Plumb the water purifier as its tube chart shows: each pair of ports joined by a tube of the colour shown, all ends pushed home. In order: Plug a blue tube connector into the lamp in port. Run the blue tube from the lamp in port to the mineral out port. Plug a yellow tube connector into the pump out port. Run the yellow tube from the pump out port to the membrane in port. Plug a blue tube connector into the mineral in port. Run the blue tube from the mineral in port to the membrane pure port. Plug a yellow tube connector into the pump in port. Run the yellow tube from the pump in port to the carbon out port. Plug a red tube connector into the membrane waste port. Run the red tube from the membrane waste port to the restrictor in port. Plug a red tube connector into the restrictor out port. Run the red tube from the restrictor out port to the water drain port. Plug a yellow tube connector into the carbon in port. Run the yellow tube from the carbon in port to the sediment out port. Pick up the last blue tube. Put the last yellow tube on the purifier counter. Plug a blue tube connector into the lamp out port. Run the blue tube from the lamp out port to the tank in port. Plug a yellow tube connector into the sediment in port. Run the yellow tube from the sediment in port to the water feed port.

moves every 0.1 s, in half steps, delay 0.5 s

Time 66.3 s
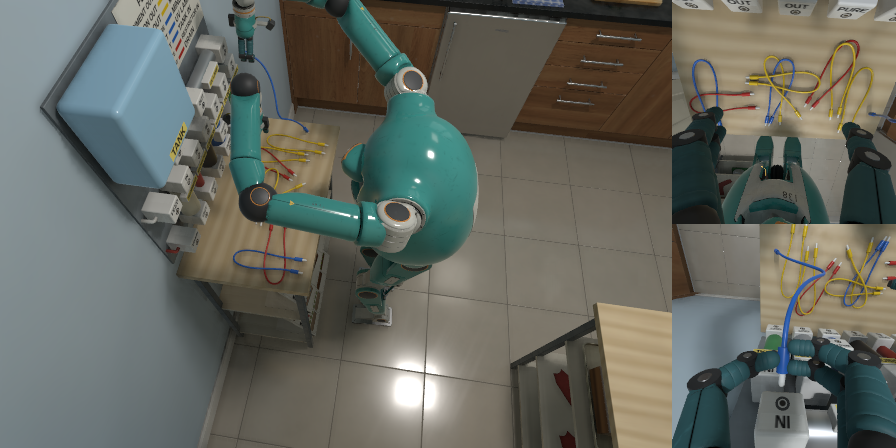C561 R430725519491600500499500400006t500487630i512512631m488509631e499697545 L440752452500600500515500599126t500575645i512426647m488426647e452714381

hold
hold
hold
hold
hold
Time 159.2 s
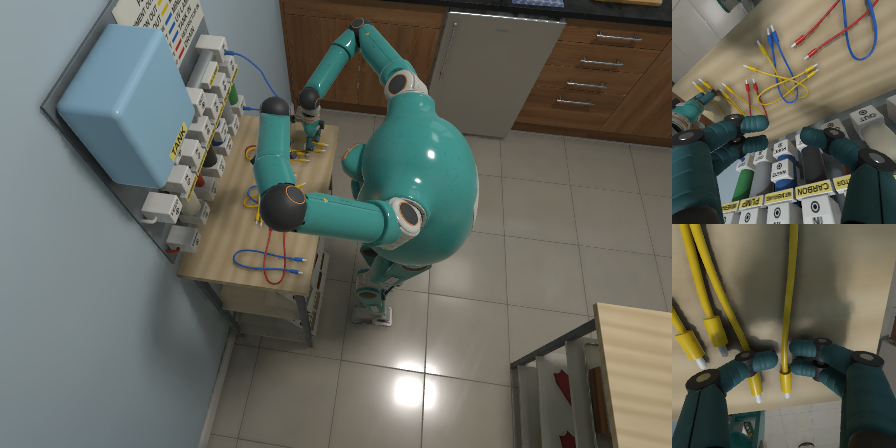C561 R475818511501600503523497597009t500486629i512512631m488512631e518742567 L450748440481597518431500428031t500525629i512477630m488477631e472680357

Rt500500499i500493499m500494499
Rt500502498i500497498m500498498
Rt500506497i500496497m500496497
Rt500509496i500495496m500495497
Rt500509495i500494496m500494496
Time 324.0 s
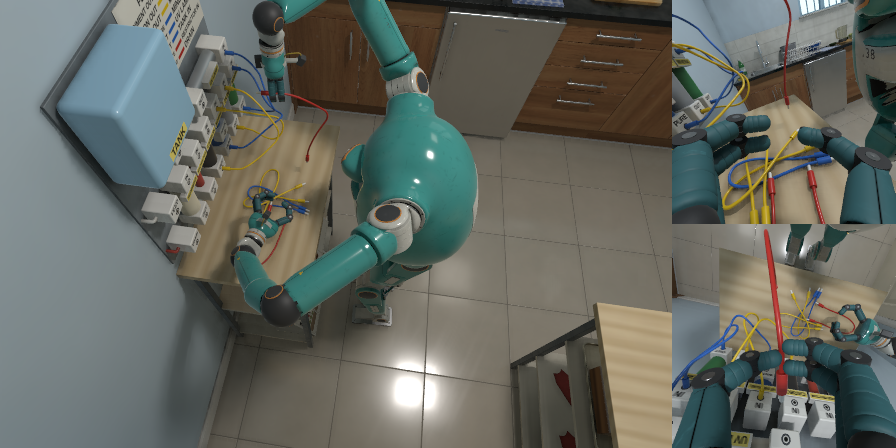C561 R455719471497600499508499400000t500489631i512506632m488506631e508670526 L453784428535512593586533463026t500522630i512479630m488479630e467732325

hold
hold
hold
R500500500
hold
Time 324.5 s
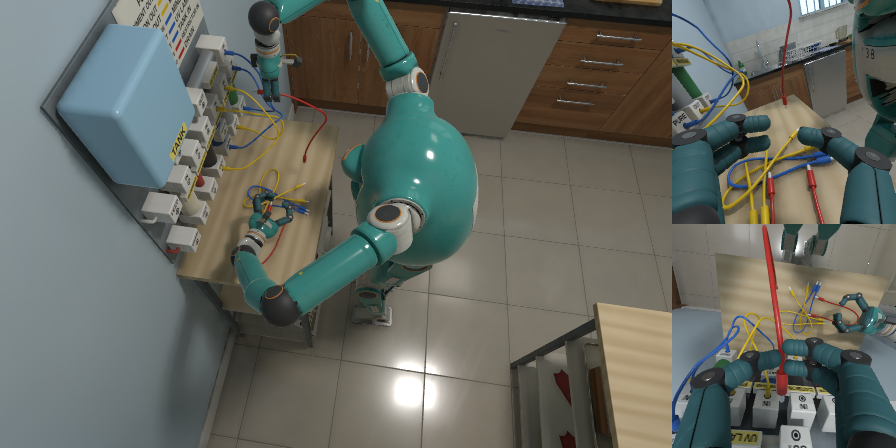C561 R454719471497600499503499400000t500489631i512506632m488506631e507670524 L453784428535512593586533463026t500522630i512479630m488479630e467732325

hold
hold
hold
hold
hold
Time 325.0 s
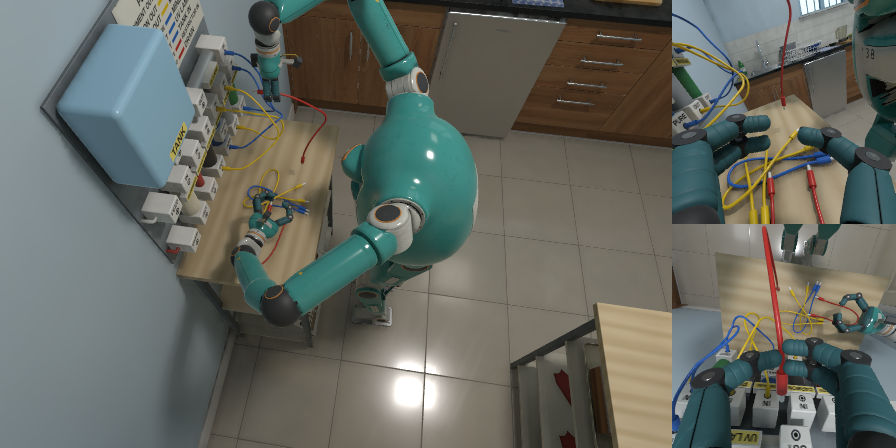C561 R454719471497600499503499400000t500489631i512506632m488506631e507670525 L453784428535512593586533463026t500522630i512479630m488479630e467732325

hold
hold
hold
hold
hold
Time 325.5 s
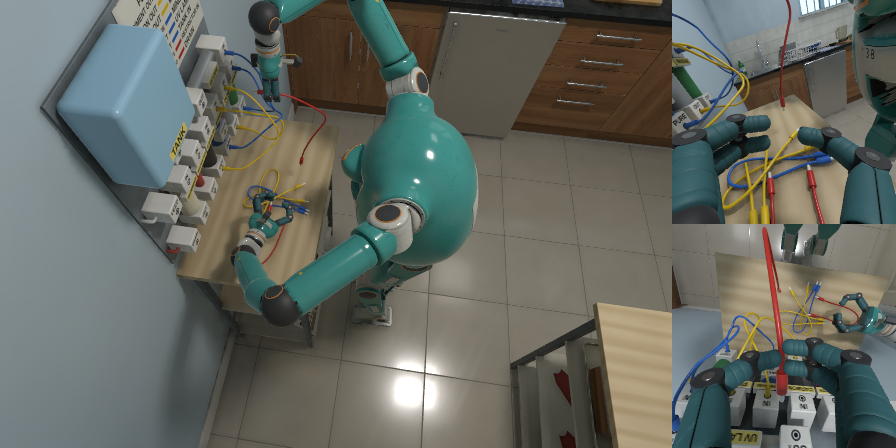C561 R454719471497600499503499400000t500489631i512506632m488506631e507670525 L453784428535512593586533463026t500522630i512479630m488479630e467732325

hold
hold
hold
hold
hold
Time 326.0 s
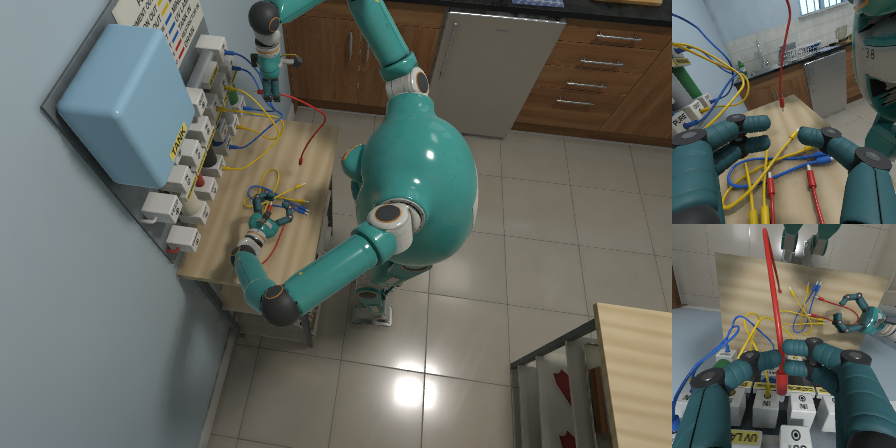C561 R454719471497600499503499400000t500489631i512506632m488506631e507670525 L453784428535512593586533463026t500522630i512479630m488479630e467732325

L503502509499500498500
L505502521
L509504533501500497500
L511506538501500496500
L512508545501500496500
L514506550501498496500
L516508552500498494500t500498499i500502500m500502500
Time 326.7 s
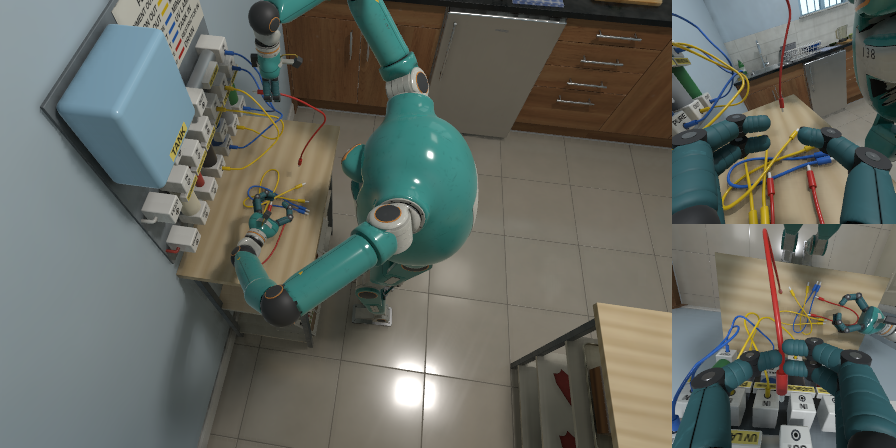C561 R454719471497600499503499400000t500489631i512506632m488506631e507670525 L453784429535512593587533462026t500522630i512479630m488479630e466733326

L516508552t500500499i500500501m500500501
L516506552501500496500t500498499i500501500m500502500
L515506550501500496500t500500501m500499500
L515506550500498494500t500500501m500500499e482516534
L516504552500498494500
